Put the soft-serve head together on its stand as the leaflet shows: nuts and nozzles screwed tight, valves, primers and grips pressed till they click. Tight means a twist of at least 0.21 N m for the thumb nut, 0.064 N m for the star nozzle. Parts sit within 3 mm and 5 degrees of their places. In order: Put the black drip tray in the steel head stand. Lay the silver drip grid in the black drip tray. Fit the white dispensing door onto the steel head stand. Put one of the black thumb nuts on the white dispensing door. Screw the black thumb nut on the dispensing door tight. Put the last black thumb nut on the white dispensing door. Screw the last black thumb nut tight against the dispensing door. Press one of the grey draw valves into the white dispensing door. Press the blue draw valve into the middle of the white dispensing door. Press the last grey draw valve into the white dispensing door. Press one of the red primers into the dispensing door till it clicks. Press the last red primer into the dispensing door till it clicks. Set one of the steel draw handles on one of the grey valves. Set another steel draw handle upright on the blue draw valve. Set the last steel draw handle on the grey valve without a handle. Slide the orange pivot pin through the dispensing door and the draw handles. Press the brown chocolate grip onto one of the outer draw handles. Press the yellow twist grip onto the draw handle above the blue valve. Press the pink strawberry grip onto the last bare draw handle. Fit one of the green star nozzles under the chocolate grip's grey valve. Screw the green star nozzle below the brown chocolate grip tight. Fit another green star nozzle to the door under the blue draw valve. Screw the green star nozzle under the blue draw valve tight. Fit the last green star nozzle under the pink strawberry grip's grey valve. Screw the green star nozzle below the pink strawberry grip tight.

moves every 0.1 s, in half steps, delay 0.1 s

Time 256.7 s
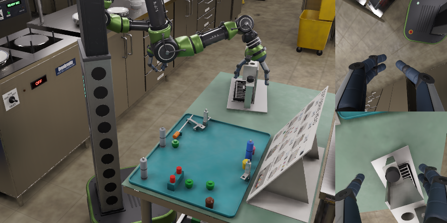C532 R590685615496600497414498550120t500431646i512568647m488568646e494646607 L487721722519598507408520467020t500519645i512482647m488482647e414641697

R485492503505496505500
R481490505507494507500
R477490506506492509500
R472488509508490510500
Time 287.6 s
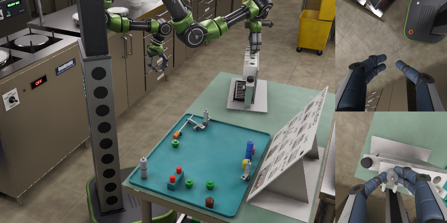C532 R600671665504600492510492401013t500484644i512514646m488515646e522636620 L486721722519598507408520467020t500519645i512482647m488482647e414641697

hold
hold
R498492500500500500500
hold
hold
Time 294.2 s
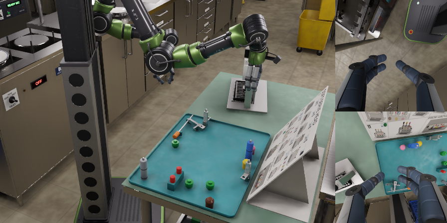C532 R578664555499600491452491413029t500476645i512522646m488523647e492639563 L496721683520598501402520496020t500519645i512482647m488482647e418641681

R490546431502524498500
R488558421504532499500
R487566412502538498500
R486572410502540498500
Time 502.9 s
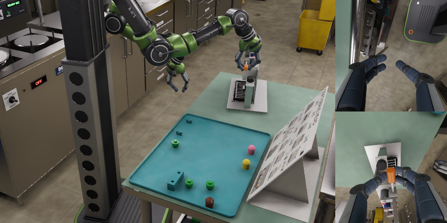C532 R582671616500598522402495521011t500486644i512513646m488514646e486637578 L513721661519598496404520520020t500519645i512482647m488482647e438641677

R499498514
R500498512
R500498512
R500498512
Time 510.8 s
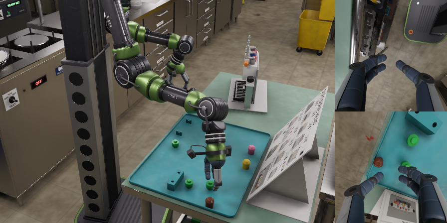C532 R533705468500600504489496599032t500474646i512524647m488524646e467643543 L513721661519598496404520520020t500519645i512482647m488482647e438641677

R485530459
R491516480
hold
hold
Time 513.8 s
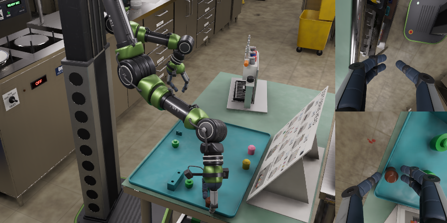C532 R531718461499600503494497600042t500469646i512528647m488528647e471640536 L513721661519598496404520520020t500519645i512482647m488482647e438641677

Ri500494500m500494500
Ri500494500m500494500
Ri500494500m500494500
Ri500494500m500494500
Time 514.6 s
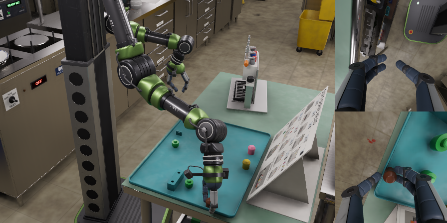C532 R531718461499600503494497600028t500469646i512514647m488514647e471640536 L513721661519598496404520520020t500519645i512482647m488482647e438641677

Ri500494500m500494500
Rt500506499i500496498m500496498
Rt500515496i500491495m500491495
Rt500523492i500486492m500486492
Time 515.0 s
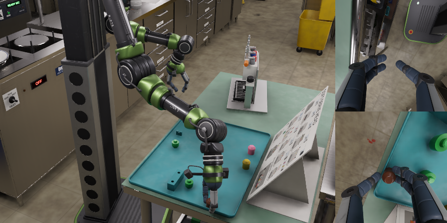C532 R531718462499600503494497600024t500469646i512510648m488510648e471640537 L513721661519598496404520520020t500519645i512482647m488482647e438641677

Rt500523492i500485493m500485493
Ri500485494m500484493
hold
Ri500485493
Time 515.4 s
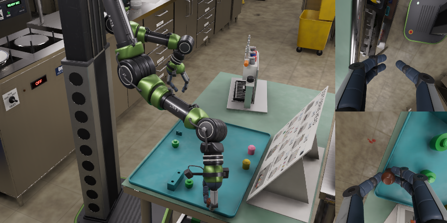C532 R531718461499600503494497600016t500476643i512508645m488509646e471640537 L513721661519598496404520520020t500519645i512482647m488482647e438641677

hold
R498496502
R496488501
R496474501
R496454501
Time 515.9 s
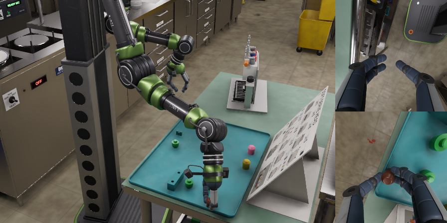C532 R531717461499600503494497600015t500476643i512508646m488508646e471640537 L513721661519598496404520520020t500519645i512482647m488482647e438641677

R498452502
R497466504
hold
hold
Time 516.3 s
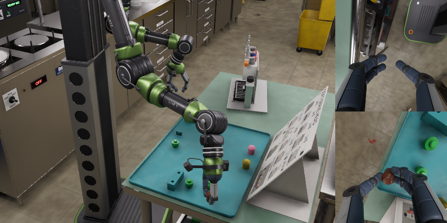C532 R531710462499600503494497600015t500476643i512507646m488508646e470641538 L513721661519598496404520520020t500519645i512482647m488482647e438641677

hold
hold
hold
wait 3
R503482517500498500500
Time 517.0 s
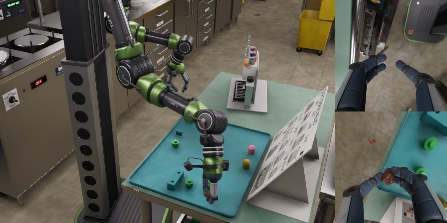C532 R531710462499600503494497600015t500476643i512507646m488508646e470641538 L513721661519598496404520520020t500519645i512482647m488482647e438641677

R510466534500496500500
R519448564498490500500
R527442588498486500500
R534440608500484500500
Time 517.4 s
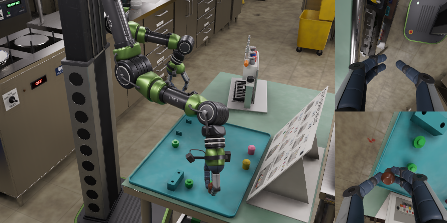C532 R533705468499600503490497600015t500476643i512507646m488508646e468642541 L513721661519598496404520520020t500519645i512482647m488482647e438641677

R538440617500482500500
R539442623500480500500
R538444629500478500500
R538446631502476500500
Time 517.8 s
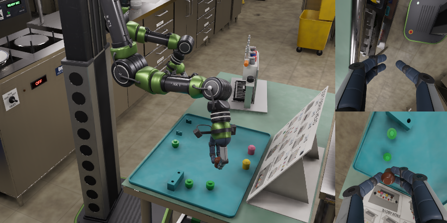C532 R539695488499600501480498598015t500476643i512507646m488508646e464645550 L513721661519598496404520520020t500519645i512482647m488482647e438641677

R538446631502476500500
R538448631502476498500
R535448632500476498500
R536452630500474500500
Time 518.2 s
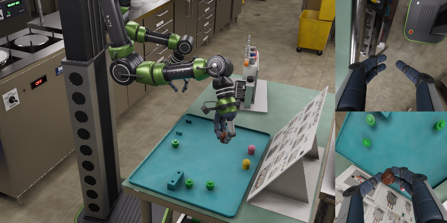C532 R546686510499600501466499594015t500476643i512507646m488508646e462646556 L513721661519598496404520520020t500519645i512482647m488482647e438641677

R536452628500474500500t500517495m500484492
R538450627502474500500
R540448627502474498500
R538448629502472500500
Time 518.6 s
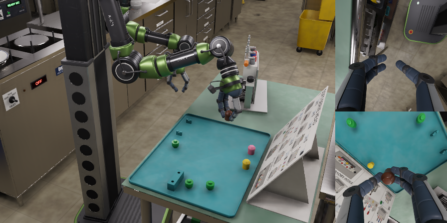C532 R552678532499600500452499588015t500476644i512507646m488508646e462646560 L513721661519598496404520520020t500519645i512482647m488482647e438641677

R534450630500472500500
R533450632500472500500
R533452632500472498500
R536454630502472498500
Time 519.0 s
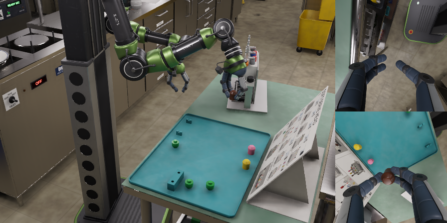C532 R558669554499600499439500579015t500476644i512507646m488508646e467645564 L513721661519598496404520520020t500519645i512482647m488482647e438641677

R536456628502472498500
R538456629502474500500
R538456629500474500500
R540454629500474500500
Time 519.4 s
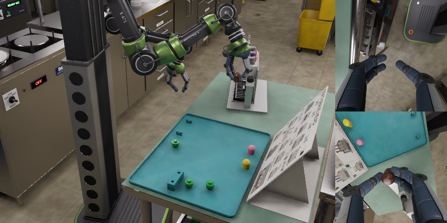C532 R565662576499600499427500568015t500476644i512507645m488508646e475643569 L513721661519598496404520520020t500519645i512482647m488482647e438641677

R540454629500472498500
R540454629502472498500
R540454627502474498500
R540456629502474498500
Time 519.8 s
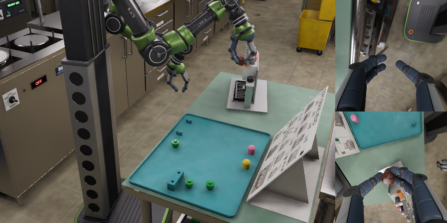C532 R572654599500600499417500555015t500476644i512507645m488508646e484638578 L513721661519598496404520520020t500519645i512482647m488482647e438641677

R538458631500476500500
R535460632500476500500
R533462632500476498500
R535464634502476498500
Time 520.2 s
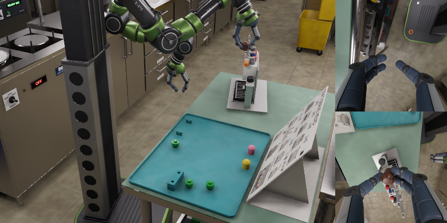C532 R579648621500600499410500543015t500476644i512507645m488508646e494629590 L513721661519598496404520520020t500519645i512482647m488482647e438641677

R537466635502478498500
R541470635502480498500
R539476633500480498500
R536486626500482498500
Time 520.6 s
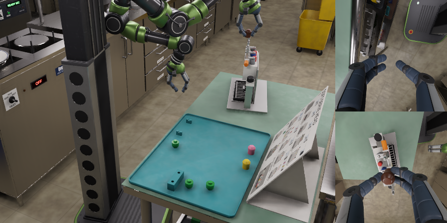C532 R586642645500600499405500530015t500476644i512507645m488508646e501618602 L513721661519598496404520520020t500519645i512482647m488482647e438641677

R531500613500484498500
R523518585503490496500
R514532557
R506528525502498498500
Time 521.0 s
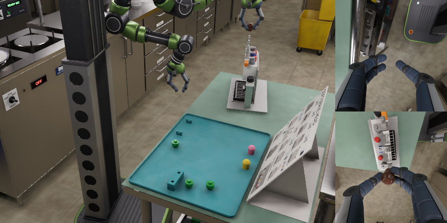C532 R591643664500600498402501522015t500476644i512507645m488508646e507603613 L513721661519598496404520520020t500519645i512482647m488482647e438641677

R501514508
R498504500
hold
hold
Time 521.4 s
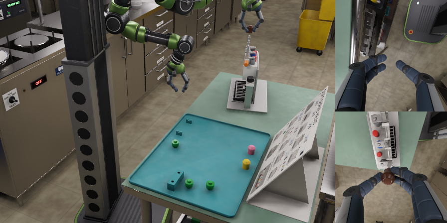C532 R592646666501600499402501521015t500476644i512507645m488508646e508600615 L513721661519598496404520520020t500519645i512482647m488482647e438641678

hold
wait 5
R497498495
hold
R497498495
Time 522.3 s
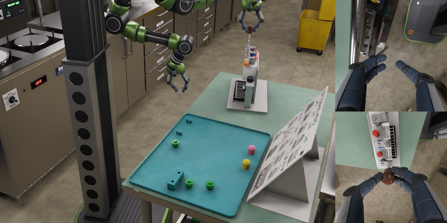C532 R592646666501600499402501521015t500476644i512507645m488508646e508601615 L513721661519598496404520520020t500519645i512482647m488482647e438641677

Rm500483491
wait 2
R496500497498500498500
R496504499497502493500
R494510501496504489500
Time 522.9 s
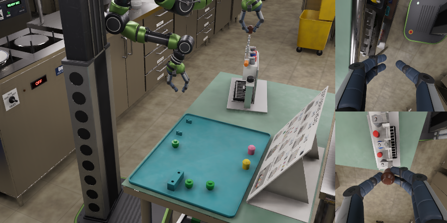C532 R592646665501600499402502522015t500475644i512507645m488508645e508601615 L513721661519598496404520520020t500519645i512482647m488482647e438641677

R493512503496504489500
R496512501
R498510500
R498512500
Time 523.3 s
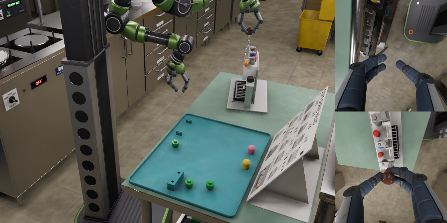C532 R592649666507600497403507523015t500475644i512507645m488508645e506603615 L513721661519598496404520520020t500519645i512482647m488482647e438641677

R498514500
R498512500
R496512499
R496512499
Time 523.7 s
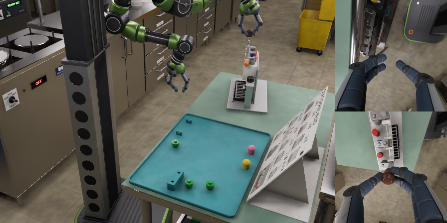C532 R592651666507600497403507523015t500475644i512507645m488508645e506603616 L513721661519598496404520520020t500519645i512482647m488482647e438641677

R496512499
R496512499
R496516499
R496520499
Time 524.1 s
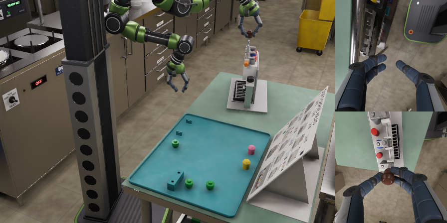C532 R592653666507600497403508523014t500475644i512506645m488507645e506603616 L513721661519598496404520520020t500519645i512482647m488482647e438641677

R496522499
R498498500
Ri500488495m500485493
Rt500519493m500487494
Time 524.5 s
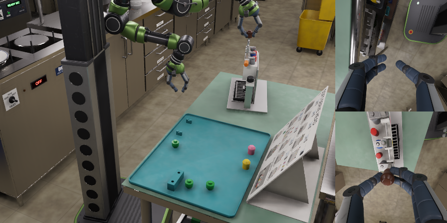C532 R592653666507600497403508523014t500475644i512506645m488506644e506602616 L513721661519598496404520520020t500519645i512482647m488482647e438641677

hold
hold
hold
R496496497i500486494m500486494
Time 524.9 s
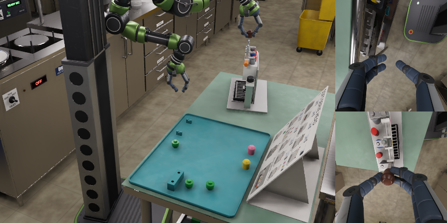C532 R592653667506600496403507523014t500476644i512506645m488507645e506602616 L513721661519598496404520520020t500519645i512482647m488482647e438641677

R496492499
hold
R498492500
Rt500518494i500486493m500485492
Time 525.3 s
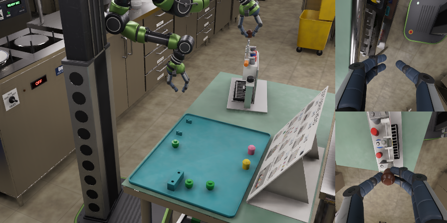C532 R592652667506600497403507523014t500476644i512507645m488507645e506603616 L513721661519598496404520520020t500519645i512482647m488482647e438641677

hold
R496494497
hold
hold
hold
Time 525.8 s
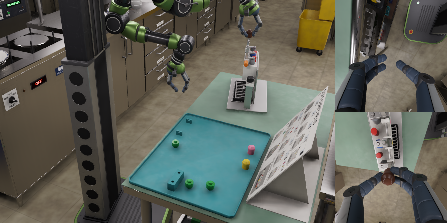C532 R592652666506600497403507523014t500476644i512507645m488507645e506603616 L513721661519598496404520520020t500519645i512482647m488482647e438641677

R496498497
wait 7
Rt500513496i500490495m500489495
Rt500504499i500497499m500497499
Rt500499500i500501500m500501500
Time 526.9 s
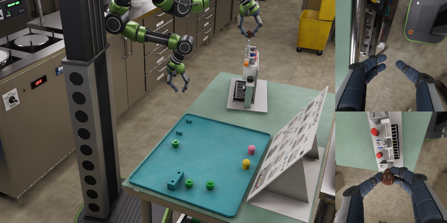C532 R592652666506600497403507523014t500475644i512506645m488507645e505603616 L513721661519598496404520520020t500519645i512482647m488482647e438641677

Rt500498500i500502500m500502500
Rt500497500i500503500m500503500
Rt500496500i500505500m500505500
Rt500489501i500520500m500520500
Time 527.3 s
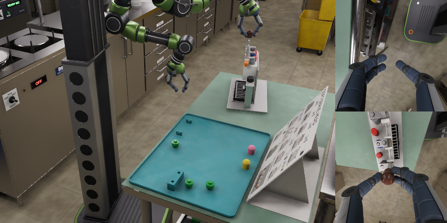C532 R592652666507600497403507523021t500472644i512509645m488510646e505603616 L513721661519598496404520520020t500519645i512482647m488482647e438641677

Rt500491501i500519501m500518501
Rt500496501
Rt500502501
Rt500505500
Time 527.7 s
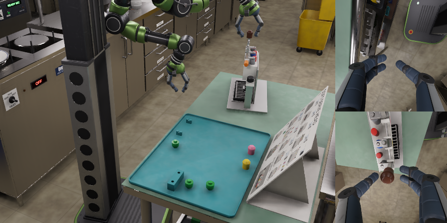C532 R592652666507600497403507523047t500464645i512528646m488528646e505603616 L513721661519598496404520520020t500519645i512482647m488482647e438641677

Rt500505500
Rt500504500
hold
R498496498
R501486496
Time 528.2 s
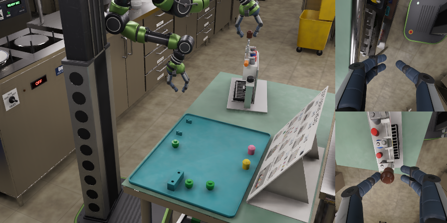C532 R592652666507600497403507523042t500470645i512529646m488528647e505603616 L513721661519598496404520520020t500519645i512482647m488482647e438641677

R505470495
R504446489
R500430476500502500500
R490434441502506500500
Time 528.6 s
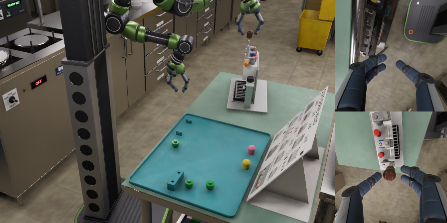C532 R593648666507600497403507523042t500470645i512529646m488529647e506602616 L513721661519598496404520520020t500519645i512482647m488482647e438641677

R482454405502512502500
R477482378502518502500
R477504366500520502500
R475520366500522502500
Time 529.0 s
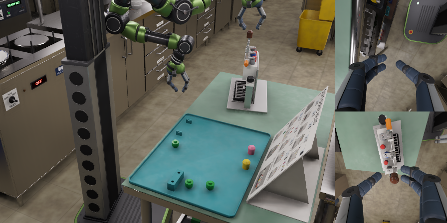C532 R591639653506600497405507529042t500470645i512529646m488529647e505610609 L513721661519598496404520520020t500519645i512482647m488482647e438641677

R475530368499522504500
R472536371499524504500
R472540373499526504500
R474542373500526502500
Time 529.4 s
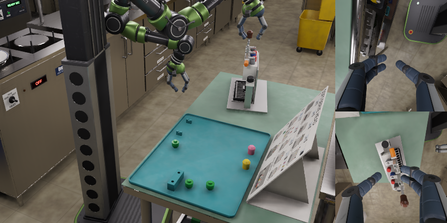C532 R588644630504600497409505541042t500470645i512529646m488529647e501621597 L513721661519598496404520520020t500519645i512482647m488482647e438641677

R476544372502526502500
R477546370502526502500
R475548369502528502500
R475550369502528502500
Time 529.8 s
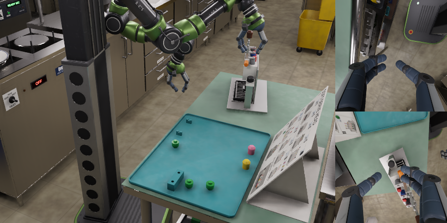C532 R584652609503600498416503555042t500470645i512529646m488529647e495630586 L513721661519598496404520520020t500519645i512482647m488482647e438641677

R474550371502528502500
R476552374500528502500
R476552376500528502500
R476552376500530502500
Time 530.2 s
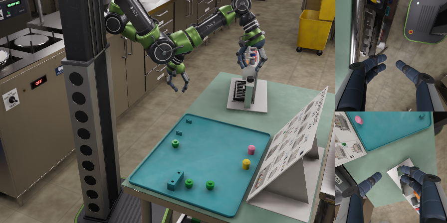C532 R580660587501600499427502568042t500470645i512529646m488529647e489635576 L513721661519598496404520520020t500519645i512482647m488482647e438641677

R478552376502530502500
R479552376502528500500
R479550378502528500500
R477552380502526500500
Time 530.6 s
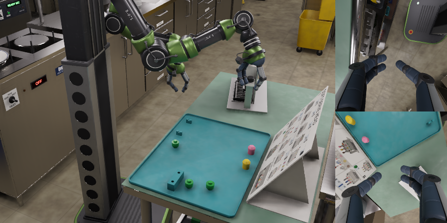C532 R577669566499600500439500580042t500470645i512529646m488529647e485639568 L513721661519598496404520520020t500519645i512482647m488482647e438641677

R479554380502526500500
R479558380502526500500
R479560380500526500500
R476564382500526500500
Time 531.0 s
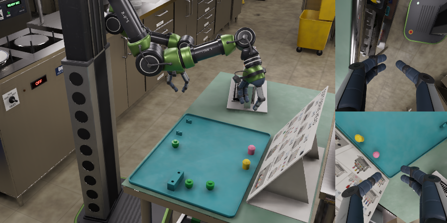C532 R574679545499600502453498588042t500470645i512529646m488529647e481640562 L513721661519598496404520520020t500519645i512482647m488482647e438641677

R474568386500524500500
R475574390502522500500
R476580394500520500500
R480584405500520500500
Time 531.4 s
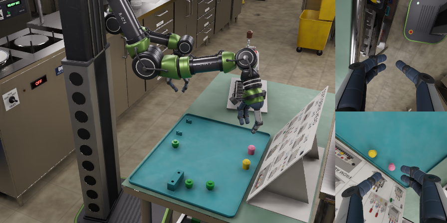C532 R570691525499600503466497594042t500470645i512529646m488529647e480641556 L513721661519598496404520520020t500519645i512482647m488482647e438641677

R484584420500516500500
R488576443
R490564466
R495538485498502498500
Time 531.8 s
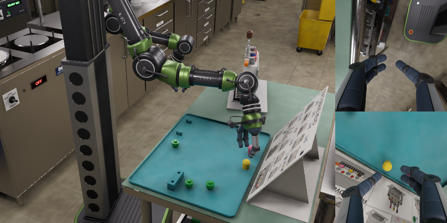C532 R568705511498600504475496597042t500470645i512529646m488529647e482639551 L513721661519598496404520520020t500519645i512482647m488482647e438641677

hold
hold
hold
R498500502
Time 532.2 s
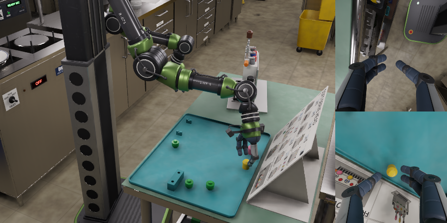C532 R567710508499600503476496597042t500470645i512529646m488529647e483639550 L513721661519598496404520520020t500519645i512482647m488482647e438641677

hold
hold
R498498502
hold
